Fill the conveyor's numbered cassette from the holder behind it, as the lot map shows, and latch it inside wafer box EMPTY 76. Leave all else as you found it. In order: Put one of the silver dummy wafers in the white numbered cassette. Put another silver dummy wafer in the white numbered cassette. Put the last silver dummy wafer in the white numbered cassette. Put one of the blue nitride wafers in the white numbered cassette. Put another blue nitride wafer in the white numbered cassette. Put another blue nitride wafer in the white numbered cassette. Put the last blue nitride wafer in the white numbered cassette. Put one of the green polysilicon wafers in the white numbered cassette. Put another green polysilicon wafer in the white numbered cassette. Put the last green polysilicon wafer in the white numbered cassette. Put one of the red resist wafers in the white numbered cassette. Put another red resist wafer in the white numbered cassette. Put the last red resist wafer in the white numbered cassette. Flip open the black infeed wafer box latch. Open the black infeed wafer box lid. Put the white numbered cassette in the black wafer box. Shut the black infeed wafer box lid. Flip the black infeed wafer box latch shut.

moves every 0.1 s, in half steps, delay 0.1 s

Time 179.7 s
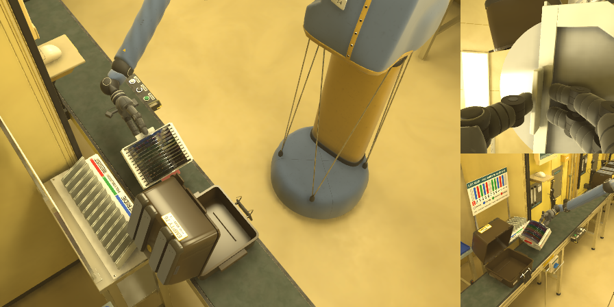C557 R424897532559508420495600507013t500487677i515523677m485523677e451821672

R504490497493500495500t500525486m500484495
hold
hold
hold
hold
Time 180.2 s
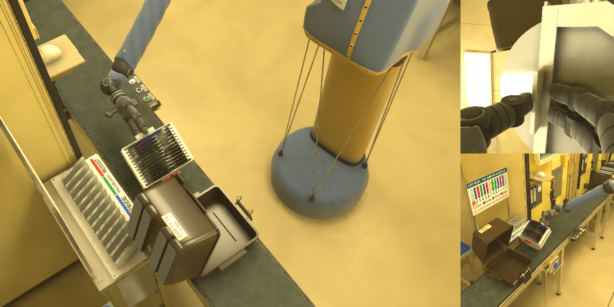C557 R424897532559507420496600506013t500487677i515523677m485523677e451822672

R504492499493500497500
R510486500
R518478501
R531462501
R545450505
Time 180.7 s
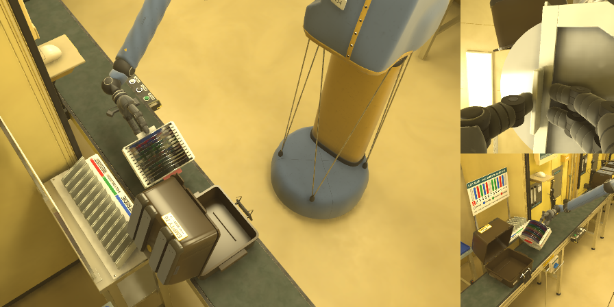C557 R426895532559506419497600505013t500487677i515523677m485523677e451821673

R556440509
R564432508
R570428507
R572428505
R572434492i500484496m500484496
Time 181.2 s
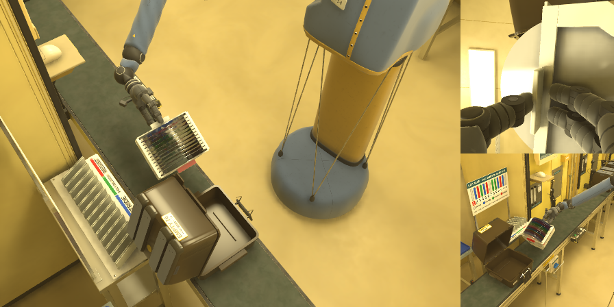C557 R441881534559506419496600505013t500487677i515523677m485523677e450808685

R573444476
R574460454
R572474432t500526485
R569484416e486508439
R569488412e487512431
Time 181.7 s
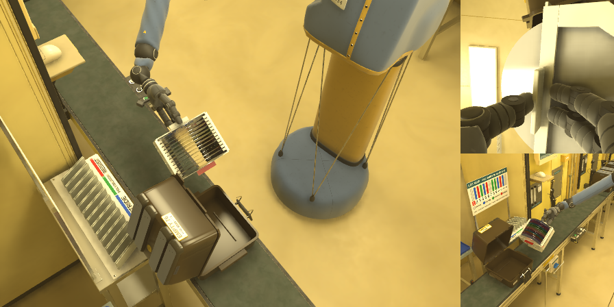C557 R460871522559506420496600505014t500487677i515524678m485524677e450803687

R569490412e491524433
R567492412e493530434
R563492413e495528430
R559494413e498532427
R553496416e501530429
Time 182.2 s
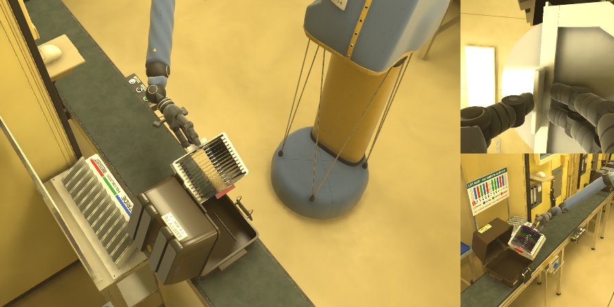C557 R477871498559506420496600505014t500488677i515524678m485524678e447805668

R547500417e503532429
R545500418e505530428
R545500418e508534426
R542500422e511534429
R537500431e512532437
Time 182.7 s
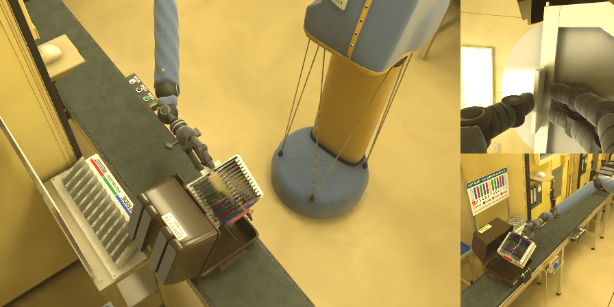C557 R489872476559506420496600505014t500488677i515524678m485524678e447810647

R532500446e510524452
R524498462e509520466
R517496477e507520483
Re505516495
Re504514499
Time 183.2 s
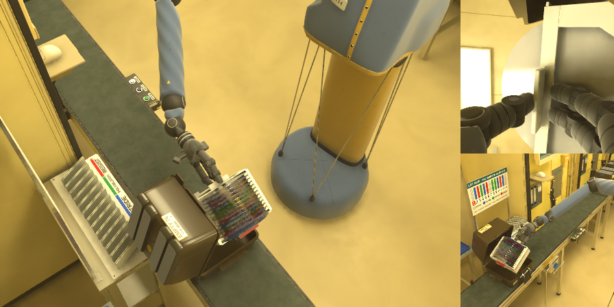C557 R495874464559506420496600505014t500488677i515524678m485524678e449814635

Re504514501
Re504516501
Re504516501
Re504516501
Re504516501
Re504516501
R500498498e506520497
R494508491e509526491
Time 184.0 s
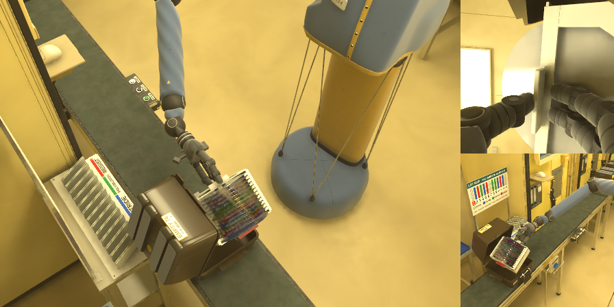C557 R495874465559506420496600505014t500488677i515524678m485524678e449813635

R488522486e512532484
R485532484e514538475
R483538484e517544477
R484540486e517544479
R486540488e517540481
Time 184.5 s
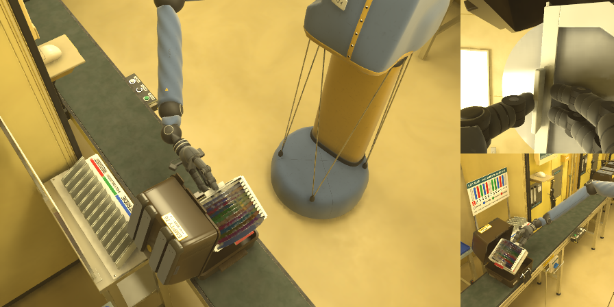C557 R490882461559506420496600505014t500488677i515524678m485524678e451818630

R486534486e519542479
R486532486e521544478
R488528486t500526484e519538481
R486522486e518532483
R484516486e517530481
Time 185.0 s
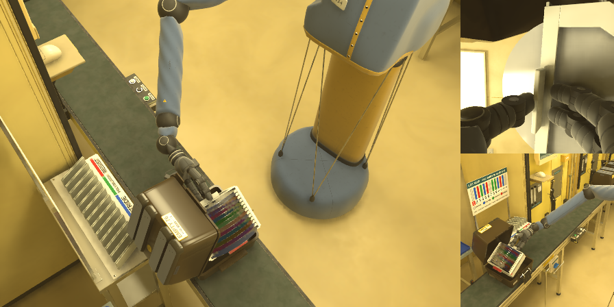C557 R486893458559506420496600505014t500488677i515524678m485524678e454825624

R488512488e518532485
R495512493e516530487
R496512503e513526494
R494510511498500498500e509520505
R485508521e505514515
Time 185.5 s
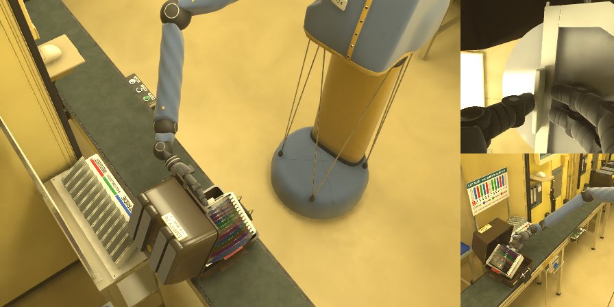C557 R482899456559506420496600505014t500488677i515525678m485525678e456829621

R479512532500500500500e501512520
R476516538500500500500e500510524
R476520538500500500500i500481494m500481494e502510522
R477526536502500502500e503514518
R479530534502500502500e505514515
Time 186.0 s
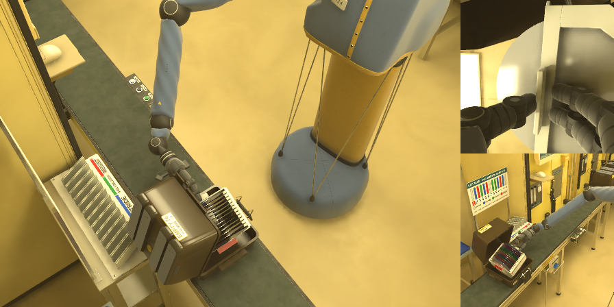C557 R476904464559509420495600507013t500491675i515526679m485526679e455829626

R481532531502500502500t500522488i500479494m500479494e506518511
R484532527502500502500e506514509
R489526520e507514503
R492518513500500502500t500511494i500482493m500482493e506514501
R497510509e506512501
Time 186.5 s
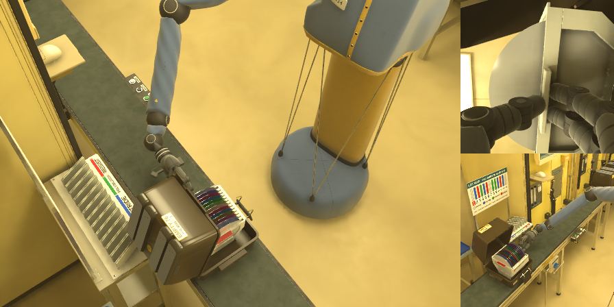C557 R470913472558514420492599511002t500499671i515523679m485523679e455830629

Re506512499
Re506512499
Re504510499
Re506510499
Re506510499
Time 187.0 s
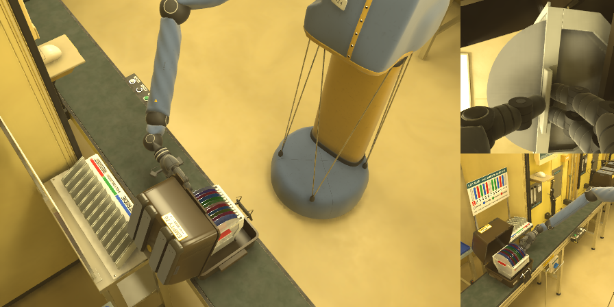C557 R469915473558515420491599512002t500498671i515523679m485523679e455830630

Re506510499
Re506510499
Re506510499
R502496500502500502500t500505498i500490497m500491497e504508499
Rt500501500i500499500m500499500e504510501
Rt500498500i500502500m500502500
Rt500497500i500503500m500503500
R504500499t500497500
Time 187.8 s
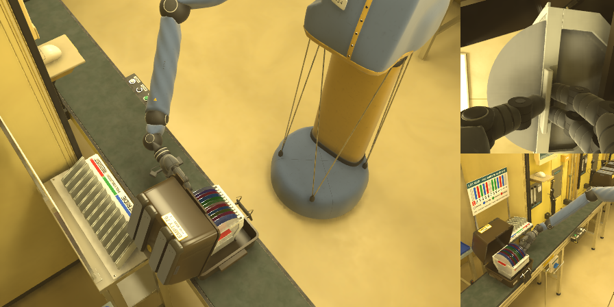C557 R469915473558516420491599513004t500497672i515524679m485524679e454830631

hold
Ri500498500m500498500
Ri500496500m500496500
R497494507i500496500m500496500
R489490520
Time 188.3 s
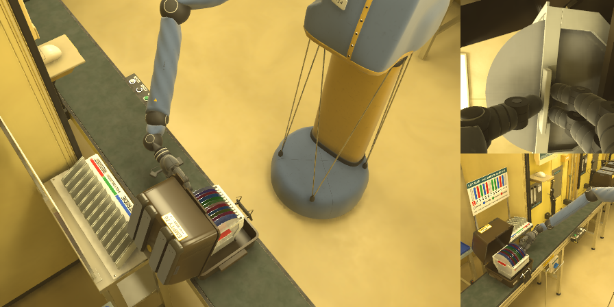C557 R469915473558516420491599513007t500494672i515524679m485524679e455831630

R481482531t500497501m500498500
R476472538i500497499
R476468538t500494501m500498499
R477470536t500491502m500498499
R486476525t500490503
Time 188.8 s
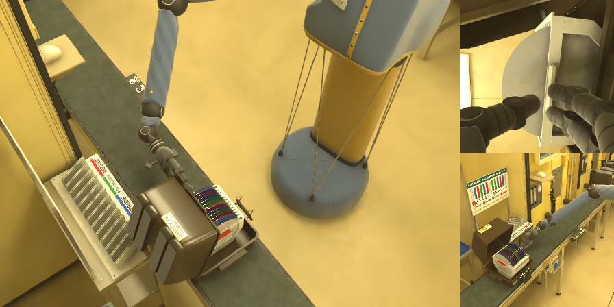C557 R464911481557516420491599513008t500491673i515521679m485521679e452826638

Rt500492503
R502494500t500495502i500499500
Ri500499499
hold
hold
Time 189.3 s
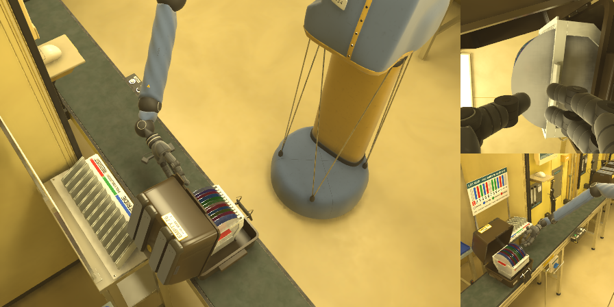C557 R461908484558516420491599513017t500480676i515520678m485520678e451824641

R507484507506510487500t500491500i500508500m500508499
R510470515514520473500t500482500i500517500m500516499
R514460522519526467500t500476500i500523500m500523500
R516458522521530464500t500481500i500519500m500519500
R515458520521532464500
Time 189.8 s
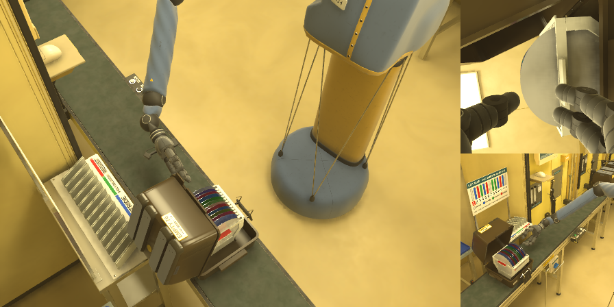C557 R463903486550514415509597522048t500463677i515534678m485534678e450824651

R515458518520530462500t500496500e500490563
R515458518520530462500
R515456516520530462500
R514456514520530462500
R512454510521530464500
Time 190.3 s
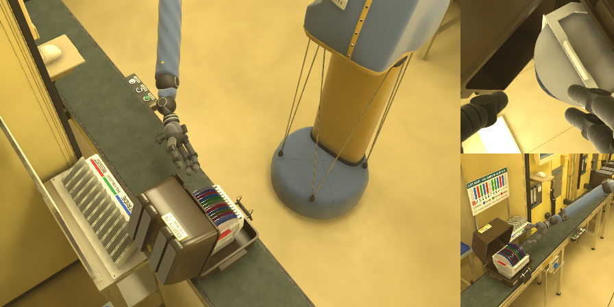C557 R465893491529519406548582531070t500453676i515545678m485546678e450821668

R509456507523530464500
R506456501522530462500
R503456495520532462500e495476507
R502456489521532464500
R500456486523530464500
